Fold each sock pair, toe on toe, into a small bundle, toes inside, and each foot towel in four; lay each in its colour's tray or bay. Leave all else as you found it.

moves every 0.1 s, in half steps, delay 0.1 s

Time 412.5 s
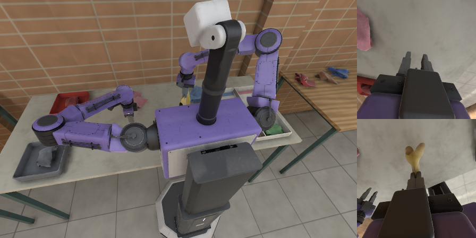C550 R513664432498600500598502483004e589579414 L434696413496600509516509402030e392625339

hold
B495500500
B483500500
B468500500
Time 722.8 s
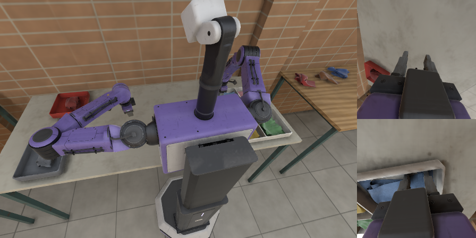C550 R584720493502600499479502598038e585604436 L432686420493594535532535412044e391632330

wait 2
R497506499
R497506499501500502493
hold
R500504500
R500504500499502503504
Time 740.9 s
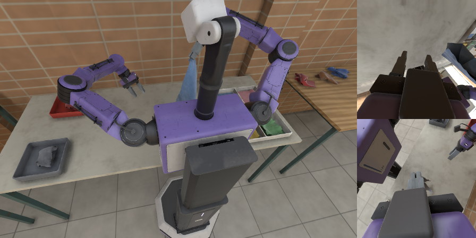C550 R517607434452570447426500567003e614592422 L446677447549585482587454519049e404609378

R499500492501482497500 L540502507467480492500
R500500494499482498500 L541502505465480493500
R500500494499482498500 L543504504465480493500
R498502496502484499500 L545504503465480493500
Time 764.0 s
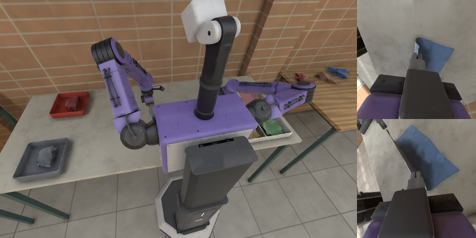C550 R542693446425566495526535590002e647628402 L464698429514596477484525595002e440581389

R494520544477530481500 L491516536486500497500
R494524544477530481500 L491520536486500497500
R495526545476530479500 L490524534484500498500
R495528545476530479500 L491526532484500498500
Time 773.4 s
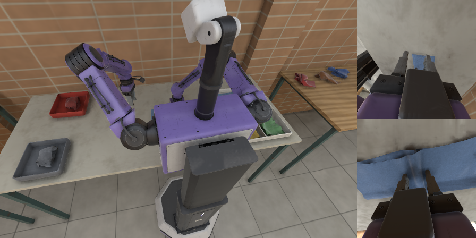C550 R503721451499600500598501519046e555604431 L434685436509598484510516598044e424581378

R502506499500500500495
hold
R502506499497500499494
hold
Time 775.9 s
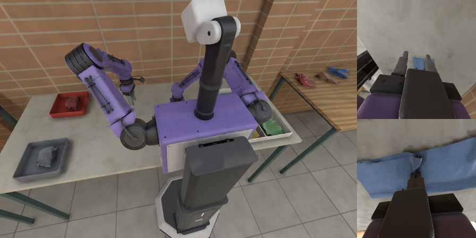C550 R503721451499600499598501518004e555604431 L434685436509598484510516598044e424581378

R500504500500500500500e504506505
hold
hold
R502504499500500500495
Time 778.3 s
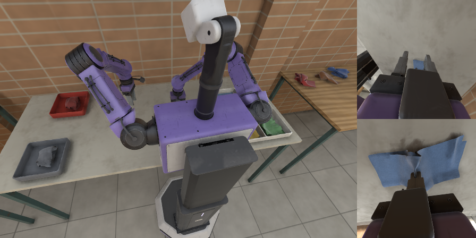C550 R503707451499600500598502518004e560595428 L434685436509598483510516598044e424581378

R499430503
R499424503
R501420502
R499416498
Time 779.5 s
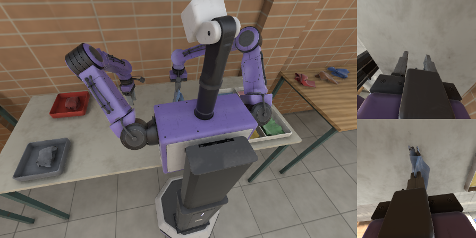C550 R503668451499600500598501519004e572578418 L434685436509598483510516598044e424581378

hold
hold
hold
hold
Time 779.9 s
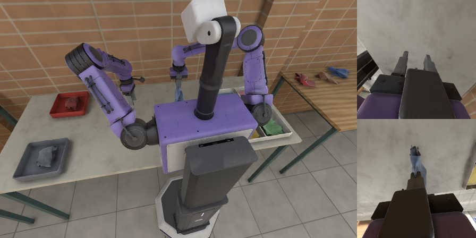C550 R503665451499600499598501519004e573577417 L434685436509598483510516598044e424581378

hold
R513498510500510500500
R524494522503518501500e518498501
R536492530503526503500
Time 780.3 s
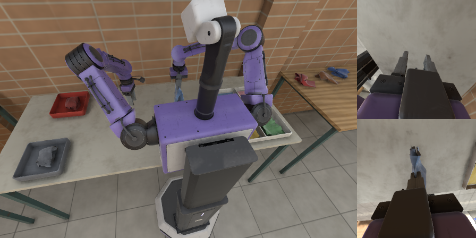C550 R504665452499600499599501516004e574577417 L434685436509598484510516598044e424581378

R542490533505526502500
R549488536504528500500
R553486539504528500500
R557486544504528500500
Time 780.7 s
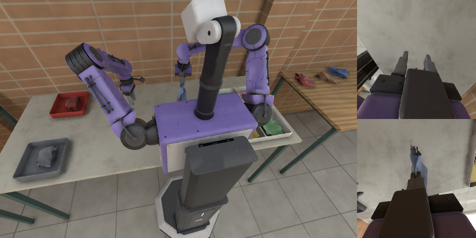C550 R512663458498600502600502500004e579575416 L434685436509598483510516598044e424581378

R560486547505528502500
R563488548505528502500e537496496
R565492547505528502500
R568500550505532502500
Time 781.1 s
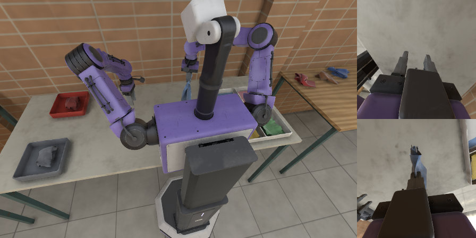C550 R521661465497600505599504485004e583574415 L434685436509598483510516598044e424581378

R570504555506536504500
R573506561507540506500
R578504568508540508500e536508503
R583500572508540508500e538510504
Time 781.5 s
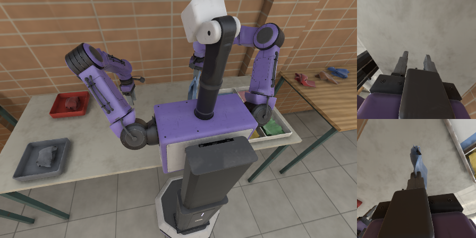C550 R533661474496600509593507465004e589574414 L434685436509598484510516598044e424581378

R588496572508540508500e538512504
R591494573508542508500e533510506
R589496576508542508500e527514508
R588498576507540506500e522516512
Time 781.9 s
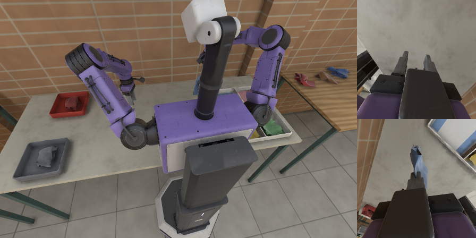C550 R548661487494599514582513444004e596576415 L434685436509598483510516598044e424581377

R584500573507540506500 L500500500
R579498567508540508500
R574498558509540507500
R568500554509534507500
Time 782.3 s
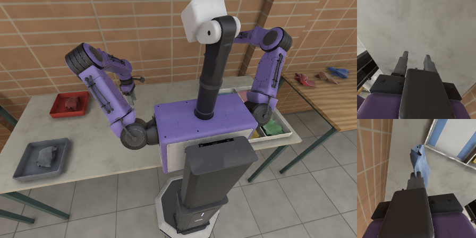C550 R563661500494598519565519426004e599579418 L434685436509598484510516598044e424581378

R564504551507528506500
R560510551505522507500
R560512551505520507500e519530520
R560514551507520506500e521532519
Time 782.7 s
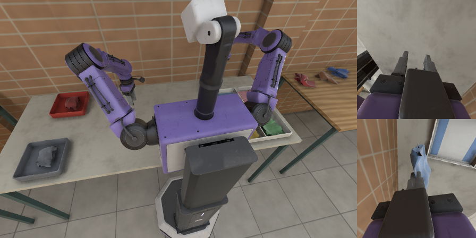C550 R575661509493597524549524416004e601582420 L434685436509598484510516598044e424581378

R561516548507522506500
R557518544508522508500
R552518543508520508500
R548518539508520508500
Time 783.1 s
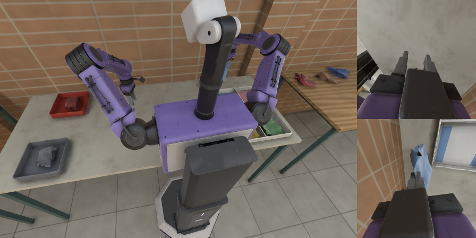C550 R585664517493596528537529412004e604588424 L434685436509598484510516598044e424581378

R545520536505520507500
R539518527505520507500
R531514522507520506500
R519508514
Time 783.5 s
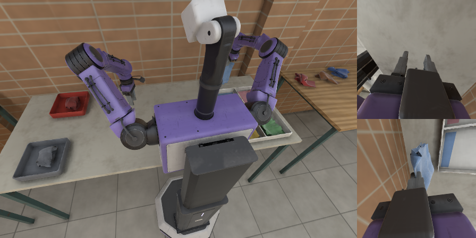C550 R593668524492594532525533409004e606593427 L434685436509598484510516598044e424581378

hold
hold
hold
hold
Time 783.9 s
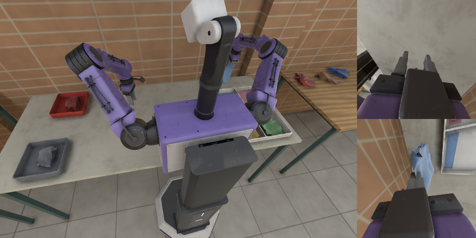C550 R595669525493593535519536409004e606594427 L434685436509598484510516598044e424581378

hold
R499508498501502502500
R499518498503502503500
R501528497505500502500
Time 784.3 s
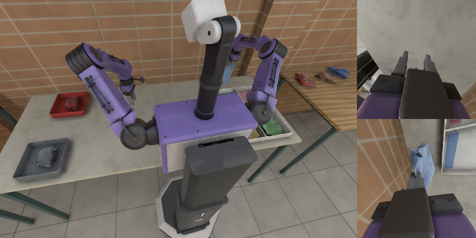C550 R595669525492593535519536409004e606594427 L434685436509598483510516598044e424581378

R501532497507500501500
R501528497
R500524494505500502500
R501516487505500502500
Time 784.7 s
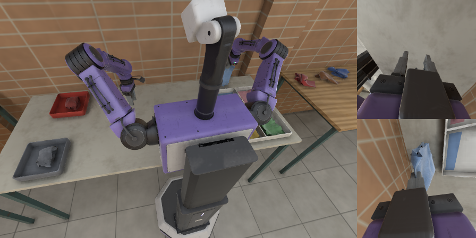C550 R596674525492592538519539410004e607594427 L434685436509598483510516598044e424581378

R505510474
R507502460504500500500
R510500446504500500500e527466461
R511502437
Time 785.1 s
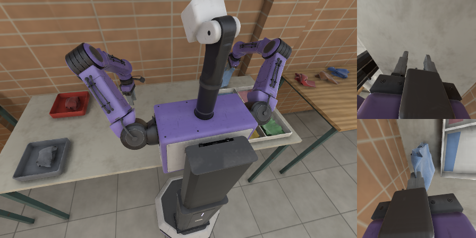C550 R596677521491591540519541411004e609591424 L434685436509598483510516598044e424581378

R510506435503500501500
R508510441
R508514447503500501500
R509518449
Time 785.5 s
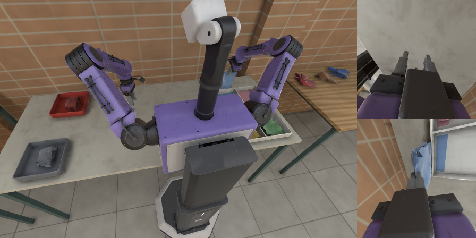C550 R598678509490590543518544412004e614584415 L434685436509598483510516598044e424581378

R509522449
R510526451
R509528453
R509530458503500501500
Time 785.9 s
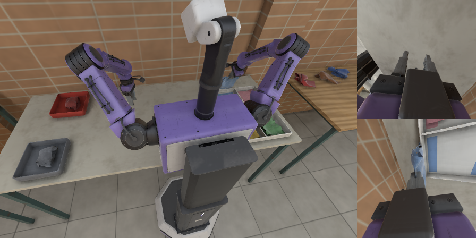C550 R600681502490589544518545412004e615582412 L434685436509598483510516598044e424581378

R507532460
R507534460
R509536459502500499500
R511540459503502501500
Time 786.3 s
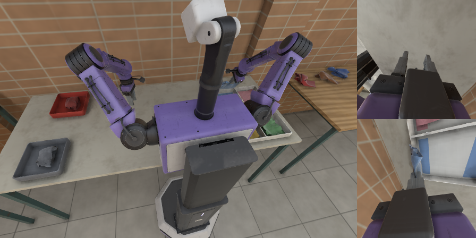C550 R601686494490589545518546413004e615580410 L434685436509598483510516598044e424581377

R512542461504502500500
R510542461
R510540461
R509538459503500501500
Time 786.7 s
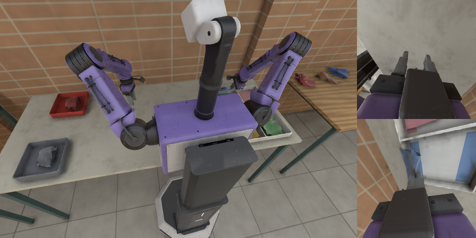C550 R603695487490588547518548414004e614580411 L434685436509598483510516598044e424581377

R507536460
R506536461503500501500
R504536464503500501500
R505536465e481506521
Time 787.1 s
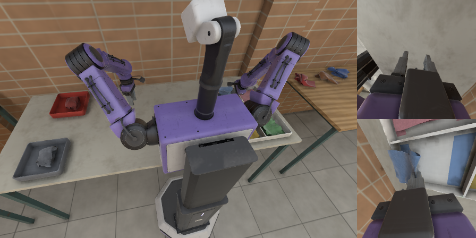C550 R604700481489587548517549414004e613580412 L434685436509598483510516598044e424581377

R503534466504500500500e479506522
R502532469e481508521
R503532471e489512520
R505530474e492514518
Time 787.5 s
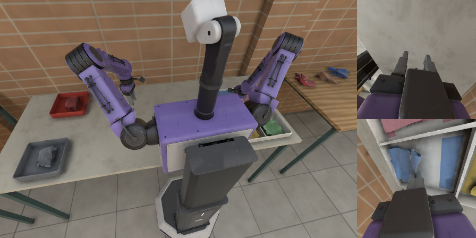C550 R605707474489586550517551416004e610582416 L434685436509598483510516598044e424581378

R505528474e494514518
R505526476e493514516
R503524477
R503522477
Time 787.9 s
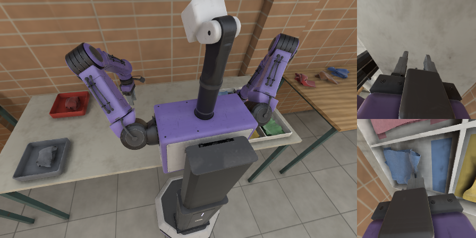C550 R606712470489586550518551416004e609585419 L434685436509598483510516598044e424581378

R502520478
R503516481
R503514486
hold
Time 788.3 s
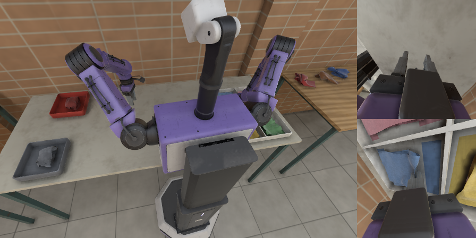C550 R606716466489586550518551416004e608587421 L434685436509598483510516598044e424581378

R500504496
hold
hold
hold
R500502496
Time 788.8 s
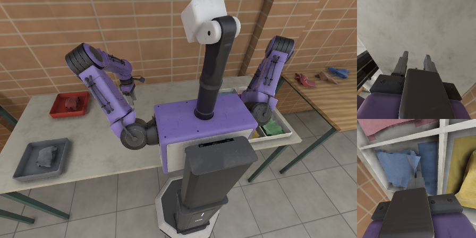C550 R607716465489586550518551416004e608587421 L434685436509598483510516598044e424581378

R501504493502500499515
R501504491500500500506
hold
R501502497
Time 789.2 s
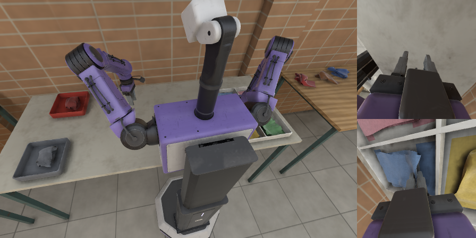C550 R607717464489586550518551416009e608587422 L434685436509598483510516598044e424581378

hold
hold
hold
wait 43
R500500500500500500508
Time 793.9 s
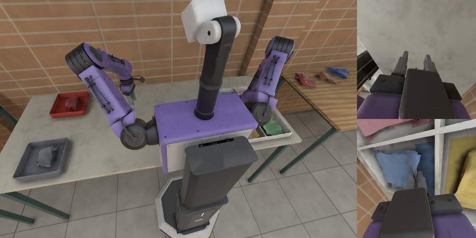C550 R607717464489586550518551416009e608588422 L434685436509598483510516598044e424581378

hold
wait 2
R499498498
R502492495
R503486490
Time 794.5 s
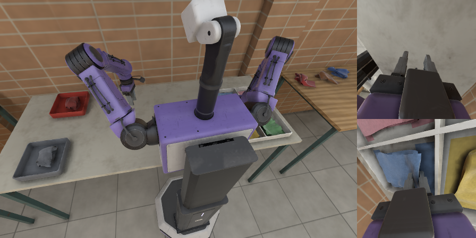C550 R607717464489586550518551416017e608587422 L434685436509598483510516598044e424581378

R506476482
R505468476
R505460476
R505456476
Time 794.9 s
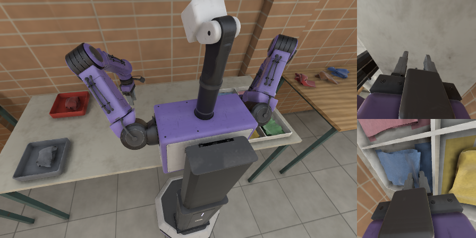C550 R608714462489586550518551416017e609584418 L434685436509598483510516598044e424581378

R505452481
R505446485
R504442488
R504438488
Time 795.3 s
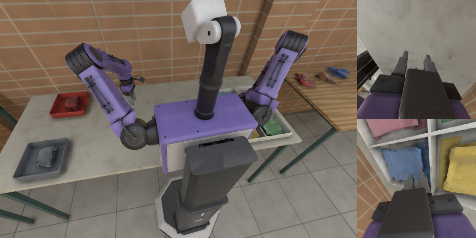C550 R608705458489586550518551416017e611577410 L434685436509598483510516598044e424581378

R504442490
R506450493
R505470496
hold
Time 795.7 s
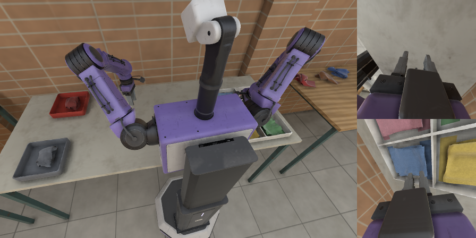C550 R609695456489586550517551416017e614571396 L434685436509598483510516598044e424581378

R501496502
hold
hold
R502500499
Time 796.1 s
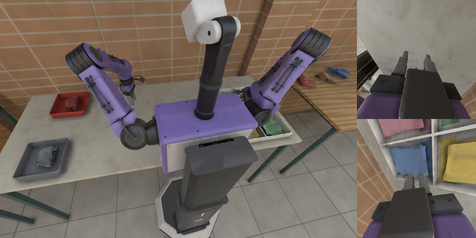C550 R610693456489586550518551416017e615570394 L434685436509598483510516598044e424581378

R511504495498500496500
R533510491492504490500
R565518480481506480500
R599522468468510470500
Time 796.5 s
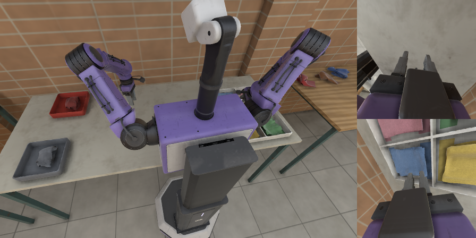C550 R612694456491587548518549415017e614570394 L434685436509598484510516598044e424581378

R625522451456512462500e460500540
R636512437447512461500e449502549
R631498429440512464500e439506557
R611484428439510473500e436510559
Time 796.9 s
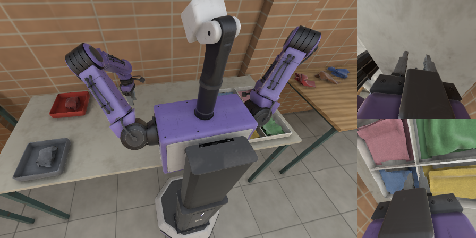C550 R631697448512595527520524405017e609570400 L434685436509598484510516598044e424581378

R586472436441508483500e434516562
R557466450448506493500e436522559
R532464467455504501500e440524553
R515468483464502506500e447526545
